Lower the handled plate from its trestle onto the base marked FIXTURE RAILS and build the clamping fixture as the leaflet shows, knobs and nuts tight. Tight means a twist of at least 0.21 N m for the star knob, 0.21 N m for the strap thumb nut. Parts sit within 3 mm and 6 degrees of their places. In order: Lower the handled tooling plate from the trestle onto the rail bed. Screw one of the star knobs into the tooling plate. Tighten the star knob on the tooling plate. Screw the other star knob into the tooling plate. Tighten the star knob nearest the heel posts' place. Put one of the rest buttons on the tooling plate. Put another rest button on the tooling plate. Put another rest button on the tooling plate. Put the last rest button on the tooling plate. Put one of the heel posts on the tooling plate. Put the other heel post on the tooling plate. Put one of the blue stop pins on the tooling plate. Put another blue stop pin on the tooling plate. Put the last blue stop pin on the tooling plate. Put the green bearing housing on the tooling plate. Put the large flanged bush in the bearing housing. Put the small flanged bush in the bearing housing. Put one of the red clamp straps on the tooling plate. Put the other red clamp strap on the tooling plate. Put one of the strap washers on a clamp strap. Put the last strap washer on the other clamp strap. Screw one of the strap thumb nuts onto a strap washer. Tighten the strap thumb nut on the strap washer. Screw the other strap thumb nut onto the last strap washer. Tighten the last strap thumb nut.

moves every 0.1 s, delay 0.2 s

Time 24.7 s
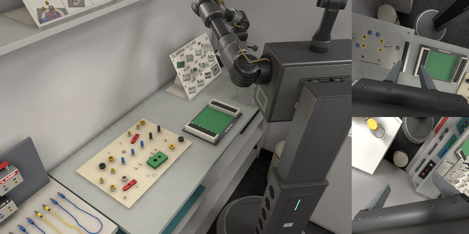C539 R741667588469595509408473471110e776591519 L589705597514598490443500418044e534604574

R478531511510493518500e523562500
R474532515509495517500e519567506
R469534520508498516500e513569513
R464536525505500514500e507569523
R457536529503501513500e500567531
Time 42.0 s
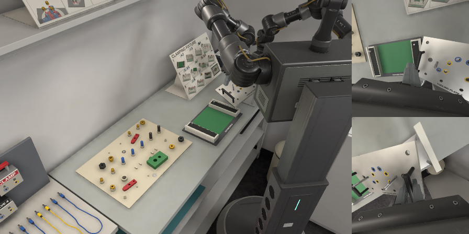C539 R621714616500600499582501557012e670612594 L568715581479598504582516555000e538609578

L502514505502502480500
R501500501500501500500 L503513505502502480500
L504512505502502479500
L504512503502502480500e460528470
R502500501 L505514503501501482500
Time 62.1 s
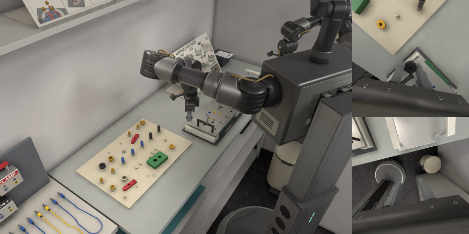C539 R642714587500600500557500582043e695620598 L519733536500600500504500600031e481636498

L534500551501490500500
L535499551501490500500
L535500550500490500500
L535500550500490500500
L534500550501490500500
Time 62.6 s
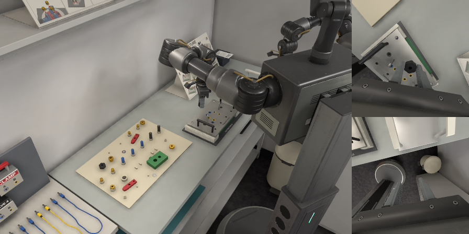C539 R642714587500600500557500582043e696620598 L536732561500600500487500599031e499636521

L533502549501491500500e550505531
L530506545501491500500
L524513536501493500500
L515520523501495501500
L506522511
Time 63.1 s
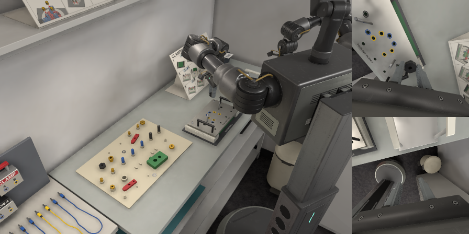C539 R642714587500600500557500582043e695620598 L553733585500600499471501596031e524640538

L501519503
L499512500
hold
hold
hold
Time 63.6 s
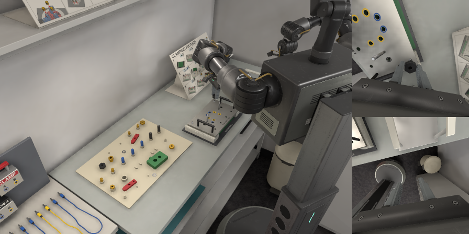C539 R642714587500600500557500582043e696620598 L557742592499600500466500594031e534647541

L500504499
L500508498
L500511498
L499510500
L500506500
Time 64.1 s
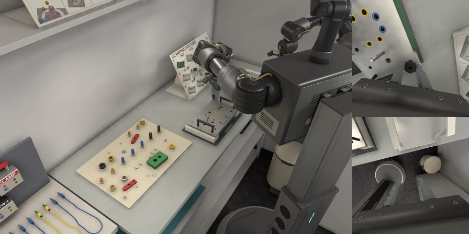C539 R642714587500600500557500582043e696620598 L557744591499600500466500594031e534648541

L500505500
hold
hold
hold
L501501500500521499500
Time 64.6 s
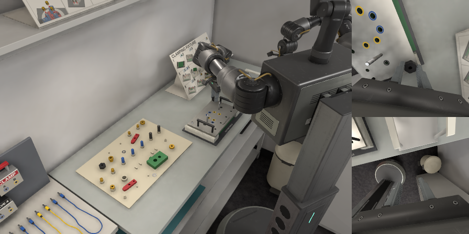C539 R642715587500600500557500582043e696620598 L557746591499600500466499594031e534650541

L501501500499541499500
L501501500499553500500e507487503
L501500500500554500500
L501500500500555500500
L501500500500554500500e501496500
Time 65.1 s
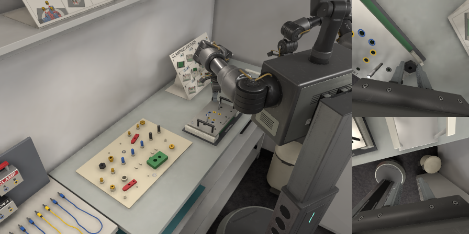C539 R642714587500600500557500582043e696620598 L557746591500600500509500600031e535647542

L501500500500554500500
L501500500500553500500e500501500
L501500500500554500500e500501501
L501500500500546500515
L501500500500511500506
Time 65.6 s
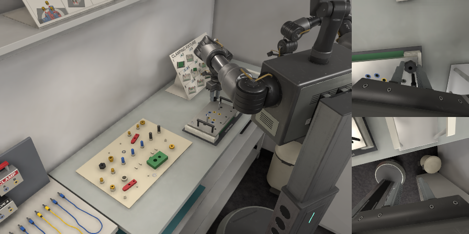C539 R642714587500600500557500582043e696620598 L557746591500600500586500552031e536644542

L501500500500471500500
L499500500500446500500
L499500500500441500500
L499500500500441500500
L500500500500441500500
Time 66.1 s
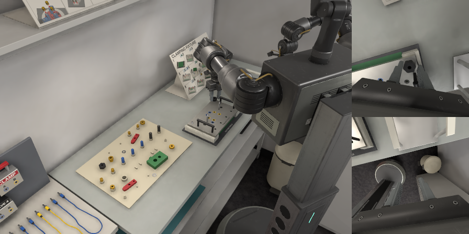C539 R642714587500600500557500582043e696620598 L557746591500600500585500552037e535647542

L500500500500441500500
L500500499500442500500e498509498
L499500499500441500500e499504500
R500500500 L499500500500449500486e500499499
L500500500500486500500
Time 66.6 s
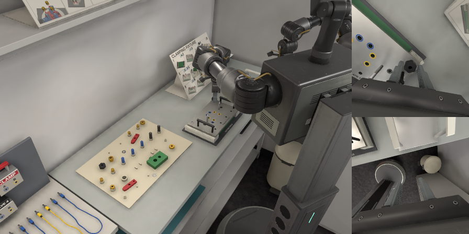C539 R642714587500600500557500582043e696620598 L557746591500600500500500600037e533654541

L501499500500528500500
L501500500500553500500
L501500500500559500500
L501500500500559500500e505483503
L500500500500559500500
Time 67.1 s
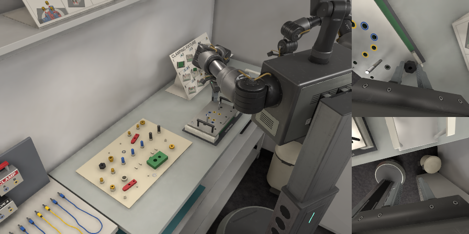C539 R642714587500600500557500582043e696620598 L557746591500600500497500600031e534651541

L500500500500559501500
L500500500500558501500e504492501
L500500500500559500500e501497500
L500500500499552500514e502501500
L501500500500514500506
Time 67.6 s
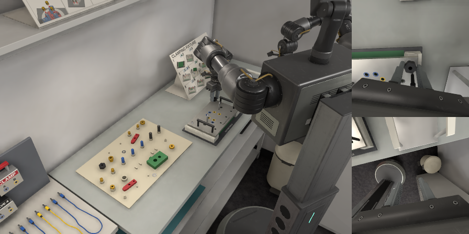C539 R642714587500600500557500582043e696620598 L557746591500600501583500556031e536644542

L501500500500472500500
L500500500500446500500
L499500500500441500500
L499500500500441500500
L499500499500441500500
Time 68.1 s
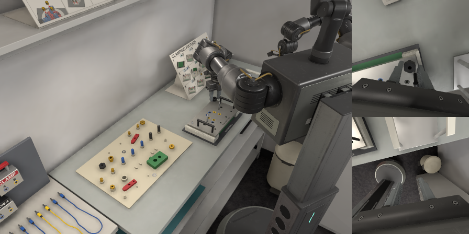C539 R642715587500600500557500582043e696620598 L557746591500600500585500552037e535648542

L500500499500441500500
L500500500500441500500e500506500
L500500500500441500500e502500502
L500499500500449500486
L501499500500487500500
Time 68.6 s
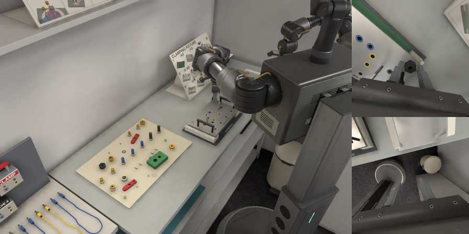C539 R642714587500600500557500582043e696620598 L557746591500600501501499600037e533654540

L500500499500528500500e501491502
L500500500500553500500
L500500500500558500500
L500500500500559500500
L500500500500560500492
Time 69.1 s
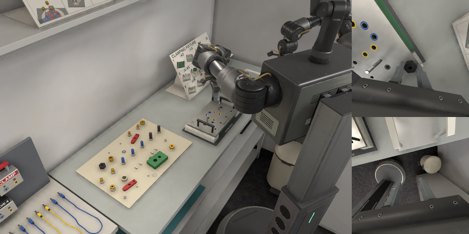C539 R642714587500600500557500582043e696620598 L557746591500600500496500600031e534651541

L500500500500559501500
L500500500500559501500
L500500500500559500500e503493503
L500500500500556500500e501497501
L500500500500536500500
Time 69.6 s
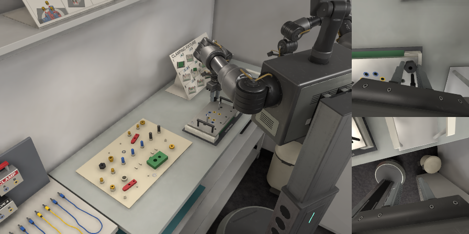C539 R642714587500600500557500582043e696620598 L557746591500600500583500556031e536645542

L500500500500516500500
hold
hold
L501500501500477500514
L501500501500454500506
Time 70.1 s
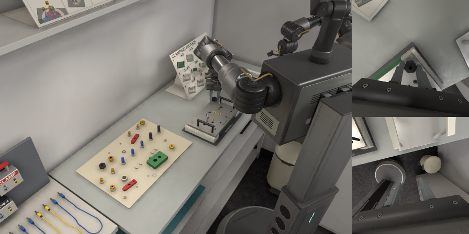C539 R642714587500600500557500582043e696620598 L557747591500600500600500506031e536644542

L500500501500442500500
L499500499500441500500
L500500499500441500500
L500500499500441500500
L500500499500441500500
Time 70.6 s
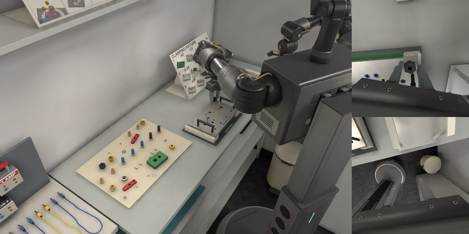C539 R642715587500600500557500582043e696620598 L557746591500600500573500568037e534649541

L500500500500441500500e500507500
L500500500500441500500e502500502
L500500500500448500486
L500499500500485500500
L500500499500528500500
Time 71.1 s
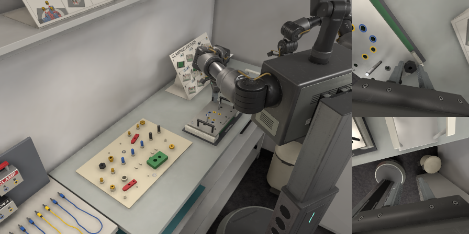C539 R642715587500600500557500582043e696620598 L557747591500600500481500598037e533654541

L500500500500554500500
L500500500500559500500e504483504
L500500500500559500500
L500500500500559500500
L500500500500559501500
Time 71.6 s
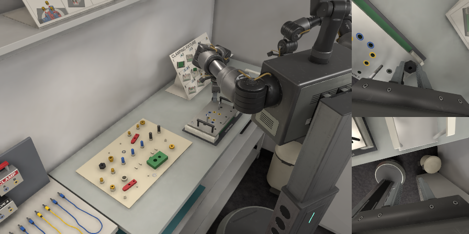C539 R642714587500600500557500582043e696620598 L557747591500600500517500599031e534651541

L500500500500559501500
L500500500500558500500e503493502
L500500500500551500515e500499501
L500500500500514500506
L501499500500472500500
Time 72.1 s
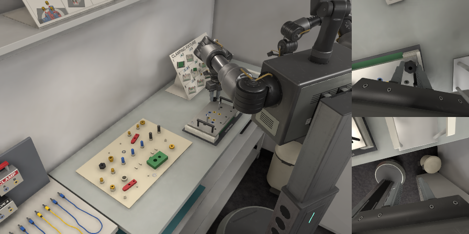C539 R642714587500600500557500582043e696620598 L557747591500600501593500538031e536644542

L500500500500447500500
L500500499500441500500
L499500500500441500500
L500500500499441500500
L500500500499441500500
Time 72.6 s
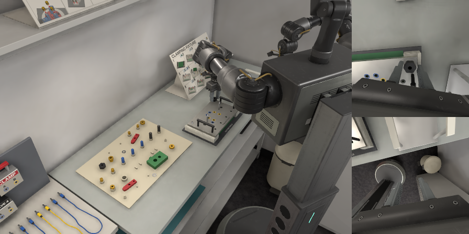C539 R642714587500600500557500582043e696620598 L557747591500600501573499568037e534649541

L500500499500441500500e499507500
L500500499500441500500e499501500
L500500500500449500486
L500499500500486500500e502497502
L500500500500528500500
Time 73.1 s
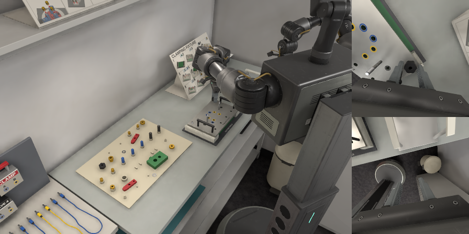C539 R642715587500600500557500582043e696620598 L557747591500600500481500598037e533654541

L500499500500554500500
L500499500500559500500
L500499500500560500500
L500499500500560500500e506481503
L500499500500559500500
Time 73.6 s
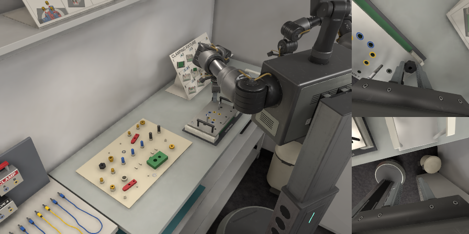C539 R642714587500600500557500582043e696620598 L557747591500600500516500599031e534650541

L500499500500559501500e505490502
L500499500500559500500e500499500
L500499500500551500514
L500499500500514500506e498504499
L501499500500472500500
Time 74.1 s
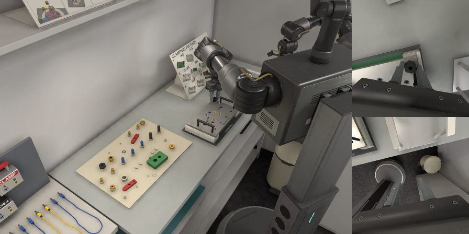C539 R642715587500600500557500582043e696620598 L557747591500600500593500538031e536645542

L500500500500446500500
L499501500500441500500
L499501500500441500500
L500500500500441500500
L500500499500441500500e497511497
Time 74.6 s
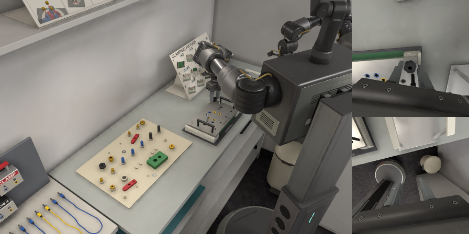C539 R642714587500600500557500582043e696620598 L557747591500600500573500568037e535650541

L500500499500441500500e498505498
L500500499500441500500e500501501
L501500500500449500486
L501499500500487500500
L500500500500528500500e502490502
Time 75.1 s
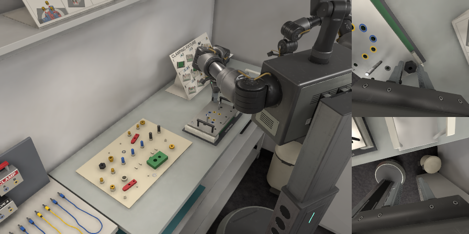C539 R642715587500600500557500582043e696620598 L557747591500600500480500598037e533654540

L500500500500553500500
L500500500500559501500
L500500500500559501500
L500500500500559500500
L500500500500559500500
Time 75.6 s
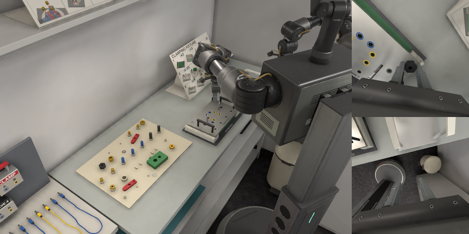C539 R642714587500600500557500582043e696620598 L557747591500600500517500599030e534650541

L500500500500559500500
L500500500500560500500e503493502
L500500500500551500514
L500500501500513500507e499504500
L500500501500472500500
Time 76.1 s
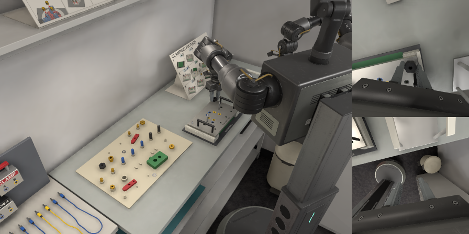C539 R642714587500600500557500582043e696620598 L557747591500600500593500537030e536644542

L500500500500447500500
L499500499500441500500
L500500499500441500500
L500500500500441500500
L500500500500442500500
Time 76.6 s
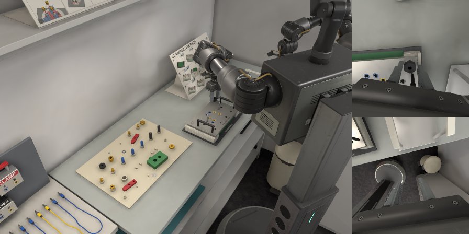C539 R642714587500600500557500582043e696620598 L557747591500600500573500568037e534649541

L500500500500441500500e500507500
L500500499500441500500
L500499500500445500500e502499502
L500500499500464500500
L500500500500485500500
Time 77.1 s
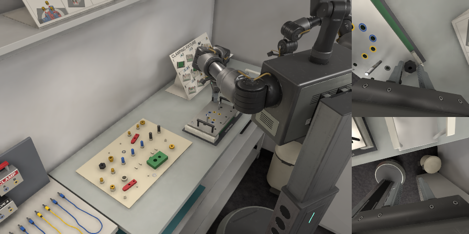C539 R642714587500600500557500582043e696620598 L557747591500600501480499598037e533655540

hold
hold
hold
L500499500500523500486
L500499500500545500500
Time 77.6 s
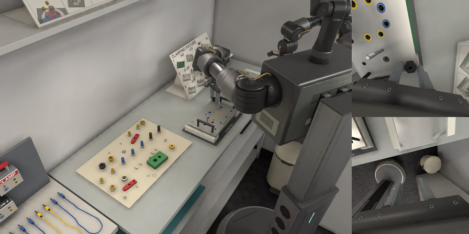C539 R642715587500600500557500582043e696620598 L557747591500600500450500587037e533654540

L500499500500558500500
L501500500500559500500
L501500500500559500500e505484503
L500500500500559500492
L500500500500559501500
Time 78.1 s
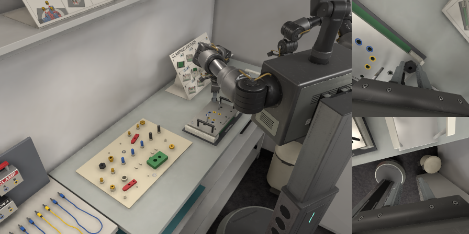C539 R642714587500600500557500582043e696620598 L557747591500600500527500596031e534650541

L500500500500559501500e505490502
L500500500500559500500e502495502
L500500500500551500514e500500500
L501500500500514500506
L501500500500472500500
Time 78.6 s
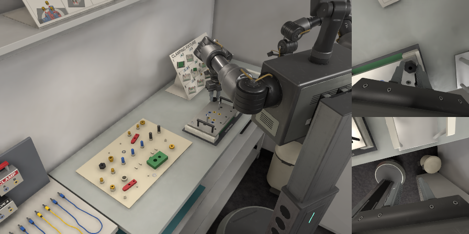C539 R642714587500600500557500582043e696620598 L557747591500600500596500529031e536644542

L500501499500447500500
L499500500500441500500
L499500500500441500500
L499500500500441500500
L500500499500441500500
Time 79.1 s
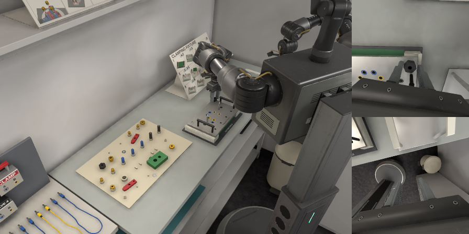C539 R642715587500600500557500582043e695620598 L557747591500600501566500575037e534649541

L500500499500441500500e499508500
L500499500500442500500e499501499
L500500500500449500486e501499501
L500499500500486500500
L500500500500528500500
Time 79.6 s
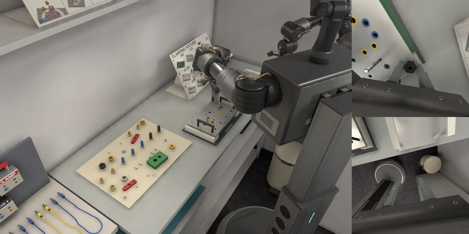C539 R642715587500600500557500582043e696620598 L557747591499600500472500596037e533654540

L501500500500553500500
L500500500500558500500
L500500500500559500492
L500500500500559500500e505483504
L500500500500559500500
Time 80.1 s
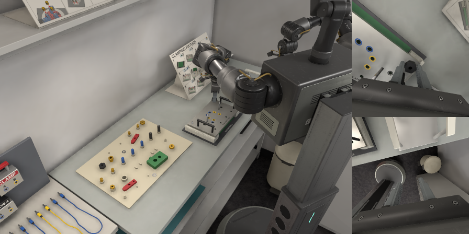C539 R642714587500600500557500582043e696620598 L557747591500600500527500596031e534651541

L500500500500559501500e505489502
L500500500500559501500e503495502
L500500500500551500514e501497501
L500500500500514500506
L500500500500472500500
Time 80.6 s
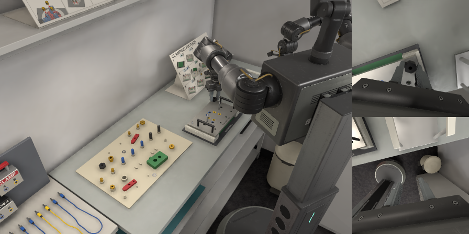C539 R642715587500600500557500582043e696620598 L557747591500600501596500528031e536645542

L500500500500446500500
L500500500500440500500
L500500500500441500500
L500500500500441500500
L499500499500441500500
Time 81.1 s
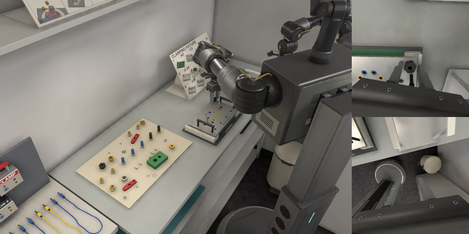C539 R642714587500600500557500582043e696620598 L557747591500600501566500576037e534649541

L500500499500441500500e499509499
L500500499500441500500e501504501
L500500500500449500486e502498501
L500500500500486500500
L501499500500528500500
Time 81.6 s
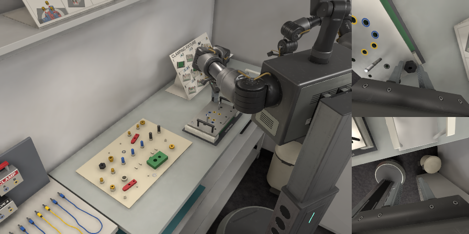C539 R642714587500600500557500582043e696620598 L557747591499600501471499596037e533654540

L501499500500554500500
L501499500499560500500
L501499500499559500500
L501499500500559500500e505483503
L501499500500559500500
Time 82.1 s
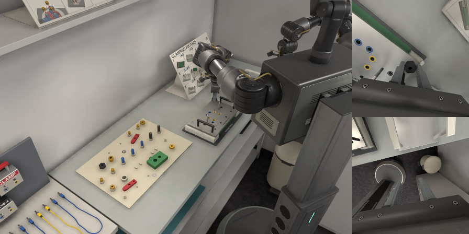C539 R642714587500600500557500582043e696620598 L557747591500600500527500596030e534650541

L500499500500559500500e504489503
L500499500500559500500e501497502
L500499500500552500515
L501499500500515500507e498505499
L501499500500472500500
